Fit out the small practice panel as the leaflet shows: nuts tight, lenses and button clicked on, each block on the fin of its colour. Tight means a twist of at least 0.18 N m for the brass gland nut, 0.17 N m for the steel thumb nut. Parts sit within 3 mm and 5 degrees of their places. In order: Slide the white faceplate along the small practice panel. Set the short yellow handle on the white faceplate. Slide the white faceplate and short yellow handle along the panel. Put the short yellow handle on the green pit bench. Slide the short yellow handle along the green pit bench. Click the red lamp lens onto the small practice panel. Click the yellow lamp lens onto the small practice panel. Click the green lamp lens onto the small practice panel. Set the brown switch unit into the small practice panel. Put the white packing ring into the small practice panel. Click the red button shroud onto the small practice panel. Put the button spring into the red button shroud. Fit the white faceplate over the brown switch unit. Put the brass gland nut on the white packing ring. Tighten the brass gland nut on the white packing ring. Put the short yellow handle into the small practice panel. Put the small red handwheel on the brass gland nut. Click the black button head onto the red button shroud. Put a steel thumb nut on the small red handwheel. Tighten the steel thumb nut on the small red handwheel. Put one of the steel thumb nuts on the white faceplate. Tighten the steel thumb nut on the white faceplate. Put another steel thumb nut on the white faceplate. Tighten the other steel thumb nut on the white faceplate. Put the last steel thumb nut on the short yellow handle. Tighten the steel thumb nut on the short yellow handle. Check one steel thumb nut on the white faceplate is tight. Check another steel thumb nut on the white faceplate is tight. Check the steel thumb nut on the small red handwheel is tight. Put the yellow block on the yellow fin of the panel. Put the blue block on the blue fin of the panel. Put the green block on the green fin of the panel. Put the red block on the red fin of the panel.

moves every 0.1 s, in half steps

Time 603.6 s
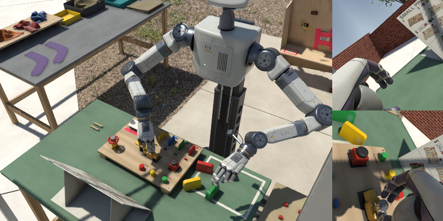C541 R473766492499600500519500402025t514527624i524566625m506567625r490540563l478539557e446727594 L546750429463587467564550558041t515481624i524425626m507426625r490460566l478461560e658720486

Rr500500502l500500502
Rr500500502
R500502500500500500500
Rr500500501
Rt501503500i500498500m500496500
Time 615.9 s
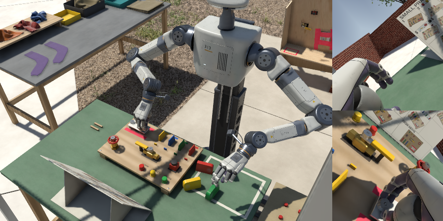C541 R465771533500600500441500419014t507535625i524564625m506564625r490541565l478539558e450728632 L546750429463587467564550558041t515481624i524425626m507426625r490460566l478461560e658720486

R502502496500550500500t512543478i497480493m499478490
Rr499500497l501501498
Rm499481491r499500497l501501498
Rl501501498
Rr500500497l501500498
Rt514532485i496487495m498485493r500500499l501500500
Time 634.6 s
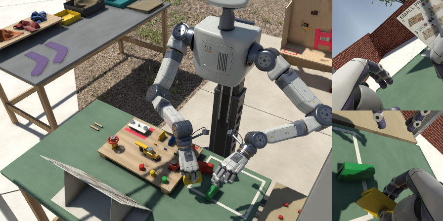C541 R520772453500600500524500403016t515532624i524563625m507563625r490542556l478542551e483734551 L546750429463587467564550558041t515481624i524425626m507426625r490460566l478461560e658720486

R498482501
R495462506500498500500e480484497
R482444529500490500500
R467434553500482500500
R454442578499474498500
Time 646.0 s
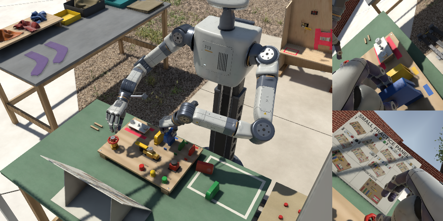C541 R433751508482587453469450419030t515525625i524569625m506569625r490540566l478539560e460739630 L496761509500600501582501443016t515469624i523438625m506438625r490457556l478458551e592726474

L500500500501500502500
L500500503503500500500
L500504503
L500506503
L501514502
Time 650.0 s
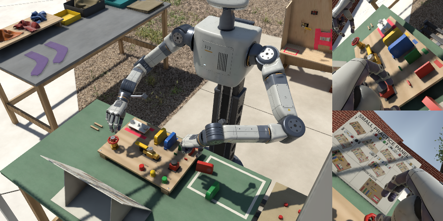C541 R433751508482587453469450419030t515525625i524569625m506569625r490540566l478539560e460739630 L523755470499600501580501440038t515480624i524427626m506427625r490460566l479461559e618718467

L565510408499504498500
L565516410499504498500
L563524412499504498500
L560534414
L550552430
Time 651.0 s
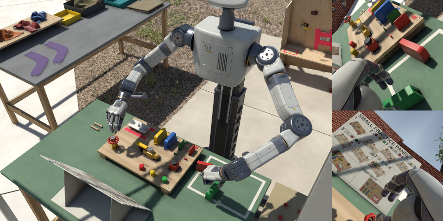C541 R433751508482587453469450419030t515525625i524569625m506569625r490540566l478539560e460740630 L542772442500600500578500437038t515480624i524427626m506427625r490460566l479461559e626718469

hold
hold
L499510498t501498500i500502500m500501500
L498522497501498502500t501493499i500504499m500503499r500500499l500500499
L498536497t500498500i500501500m500501500r500500501l500500501
L499538498t500495499i500503499m500503499r500500499l500500499
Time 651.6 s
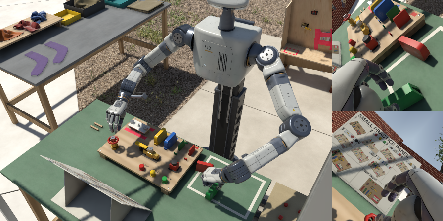C541 R433751508482587453469450419030t515525625i524569625m506569625r490540566l478539560e460740630 L542775442500600501578501438031t515475624i524430625m506429625r490460566l479461559e625719469

L500536500t500501500i500501500m500500501r500500501l500500501
L500528500t500496500i500503500m500502500r500500499l500500499
L500518500t500501500i500499500m500500501r500500501l500500501
L500508500t500496500i500502500m500503499r500500499l500500499
Lt500502500i500500501m500501500r500500501l500500501
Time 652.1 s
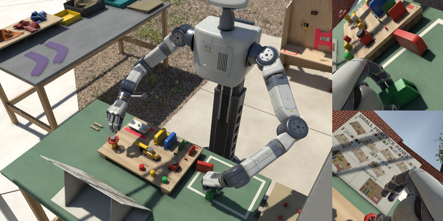C541 R433751508482587453469450419030t515525625i524569625m506569625r490540566l478539560e460740630 L542781442500600501578501438028t515474624i524431625m506431625r490460566l478461559e624722470

Lt500502501
Li500499500
hold
hold
Lt500494500i500505500m500505500
Li500505500
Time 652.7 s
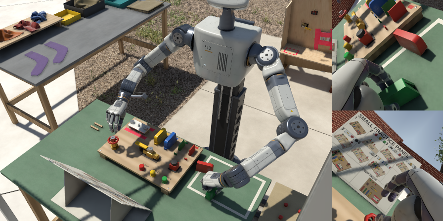C541 R433751508482587453469450419030t515525625i524569625m506569625r490540566l478539560e460740630 L542781442500600501578501438024t515473625i524433625m506434625r490460567l478461560e624722470

L500502500t500494500i500505500m500505500
Lt500495500i500505500m500505500
Lt500495500i500505500m500505500
Lt500499500i500501500m500501500
Lt500494498i500502499m500502499r500500499l501500499
Lt501489496i499504498m500504497r500500497l501500497
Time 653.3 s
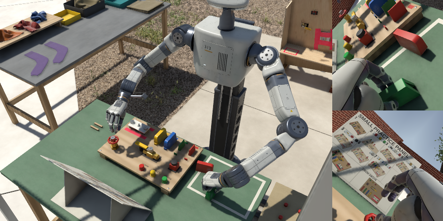C541 R433751508482587453469450419030t515525625i524569625m506569625r490540566l478539560e460740630 L542782442500600501578501438017t515469625i524438626m506437626r490460566l479461559e623722470

Lt501487496i499505498m500505497
Lr500500497l501500497
L500496500r500500497l501500498
L500490500r500500497l500500498
L500480500r500500497l500500498
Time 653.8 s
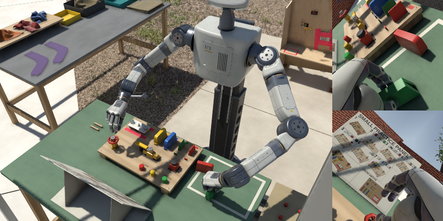C541 R433751508482587453469450419030t515525625i524569625m506569625r490540566l478539560e460740630 L542781442500600501578501438016t515468624i524438625m506438625r490460561l479461555e624721470

L501468502
L501458502r500499497l500499498
L500452500
L500460500
L500478500i499506499r500499498l500499498
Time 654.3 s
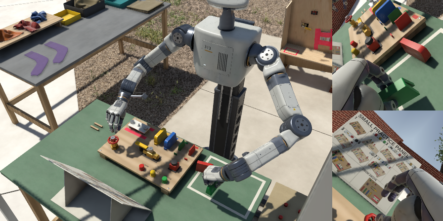C541 R433751508482587453469450419030t515525625i524569625m506569625r490540566l478539560e460740630 L542771442500600501578501437016t515468624i524438625m506438625r490459558l479459553e626718469

hold
hold
Lr499499499
L498498501
L492490513
L483482528
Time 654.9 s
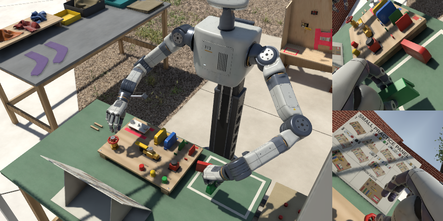C541 R433751508482587453469450419030t515525625i524569625m506569625r490540566l478539560e460740630 L542770443500600501578501438016t515468624i523438626m506438625r490458556l478459551e626718469

L470474553500498500500e506494498
L457472573502496499500e502496499
L450472586502496499500
L445474592
L444478595503496500500
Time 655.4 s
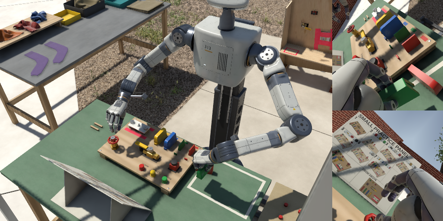C541 R433751508482587453469450419030t515525625i524569625m506569625r490540566l478539560e460739630 L532764460500600501580501439016t515468624i523438626m506438625r490458556l478459551e625718469

L446478594
L446480594503496500500
L446480591503496500500
L446484594
L445488592503498500500e448510502
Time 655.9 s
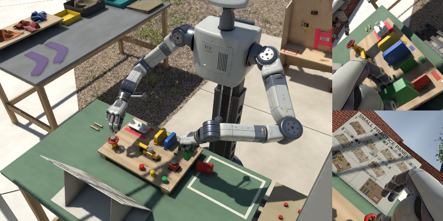C541 R433751508482587453469450419030t515525625i524569625m506569625r490540566l478539560e460739630 L518759483500600503581502442016t515468624i523438626m506438625r490458556l478459551e617721469

L447494588503496500500
L454500578
L470508556503498500500
L485516529
L494514509
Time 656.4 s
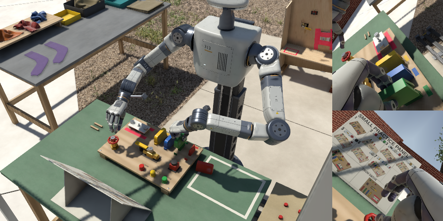C541 R433751508482587453469450419030t515525625i524569625m506569625r490540566l478539560e460739630 L509760500501600505583502444016t515468624i523438626m506438625r490458556l478459551e607725471

hold
L500500500
hold
hold
L501500502
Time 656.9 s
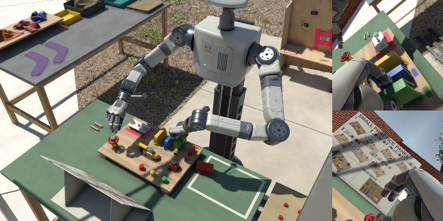C541 R433751508482587453469450419030t515525625i524569625m506569625r490540566l478539560e460739630 L508761500500600505583503444016t515468624i523438626m506438625r490458556l478459551e607725471

L501500504502498499500
L501502504
L500506503
L501514502
L500520500
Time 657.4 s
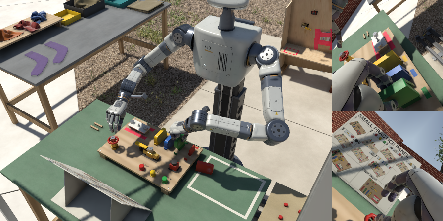C541 R433751508482587453469450419030t515525625i524569625m506569625r490540566l478539560e460739630 L509762501501600506583503444016t515468624i523438626m506438625r490458556l478459551e607726472

L500524500
L501526502
L501528502
L501524502
L500520500
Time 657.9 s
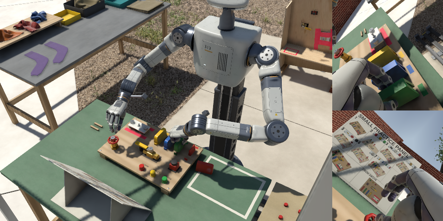C541 R433751508482587453469450419030t515525625i524569625m506569625r490540566l478539560e460739630 L509768501501600506583503444016t515468624i523438626m506438625r490458556l478459551e607728473

L501516502
L500512500
L500508500
hold
hold
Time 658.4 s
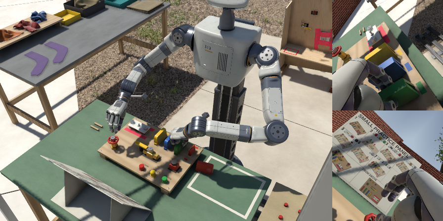C541 R433751508482587453469450419030t515525625i524569625m506569625r490540566l478539560e460739630 L509771501501600506583503444017t515469625i524438626m506437625r490458556l478459551e608729474

hold
Lt501494499i500503499m500502500
Lt501500500i500501500m500501500
Lt500502500i500498500m500498500
Lt500504500i500496500m500496500
Lt500510500i500488500m500489500r500501502l500501501
Li500490500m500491500r501503503l501503503
Lt500506500i500494500m500495500r500501506l501502505
Lr500500504
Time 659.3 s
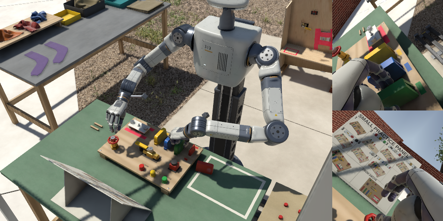C541 R433751508482587453469450419030t515525625i524569625m506569625r490540566l478539560e460739630 L509771501501600506583503444037t515479625i524426626m507427625r490460560l479461554e608729474

Li500501500r500501503l500500502
Lr500500502l500500502
L502490499r500500502
L502474499r500500502
L508456494498486501500r500500502l501500502
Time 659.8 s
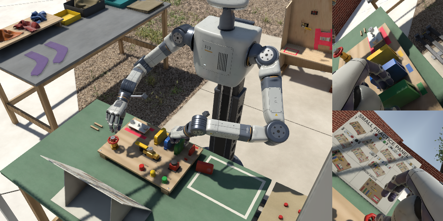C541 R433751508482587453469450419030t515525625i524569625m506569625r490540566l478539560e460739630 L509768501501600506583503445038t515480625i524427626m507427625r490460564l478461558e608729473

L518440487497466500500r500500502
L530440477497448500500
L537452469497436500500l500500501
L541472469500430500500
L542482466500428500500
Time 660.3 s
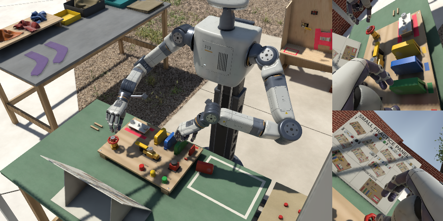C541 R433751508482587453469450419030t515525625i524569625m506569625r490540566l478539560e460739630 L517757494498600504600502491038t515480625i524427626m507427625r490460566l479461560e619725472

L540492467499428498500
L540496467496428498500
L540498467496426498500
L540502467498428497500
L539506465499426498500
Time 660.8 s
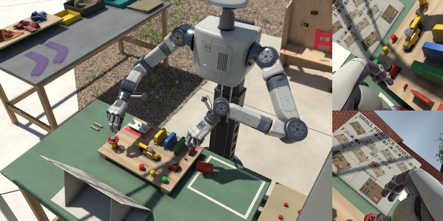C541 R433751508482587453469450419030t515525625i524569625m506569625r490540566l478539560e460739630 L527756486498600501586501551038t515480625i524427626m507427625r490460566l479461560e627729476

L537512467499428498500e495520514
L537518467499428496500
L539526468499428496500
L537542472499436496500
L530558477500448497500
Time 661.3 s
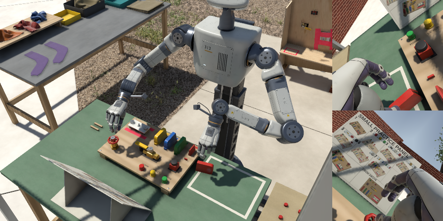C541 R433751508482587453469450419030t515525625i524569625m506569625r490540566l478539560e460740630 L537762477499600499543501590038t515480625i524427626m507427625r490460566l479461560e627735480

L519562483500466497500
L510554493500482497500
L503536498
hold
hold
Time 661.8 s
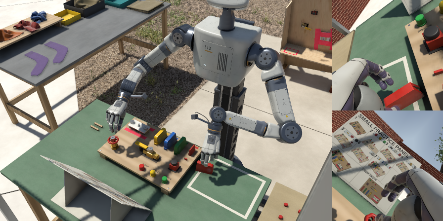C541 R433751508482587453469450419030t515525625i524569625m506569625r490540566l478539560e460740630 L539771476500600500533500595038t515480625i524427626m507427625r490460566l479461560e628739485

L500500500
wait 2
L496506495
L496510491501502502500
L497514492
L499516496
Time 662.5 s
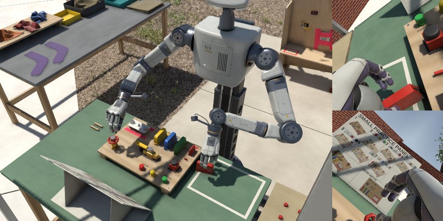C541 R433751508482587453469450419030t515525625i524569625m506569625r490540566l478539560e460740630 L538773475500600500533500594038t515480625i524427626m507427625r490460566l479461560e628739485

L500526500
L501534502e506502505
L501534502
L500528500
L500520500
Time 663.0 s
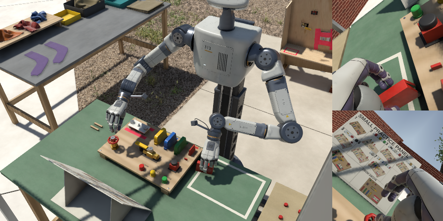C541 R433751508482587453469450419030t515525625i524569625m506569625r490540566l478539560e460740630 L538781475500600500533500594038t515480625i524427626m507427625r490460566l479461560e629740486

L498512501
hold
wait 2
Lt500494500i500507500m500505500
hold
Lt500494500i500507500m500505500
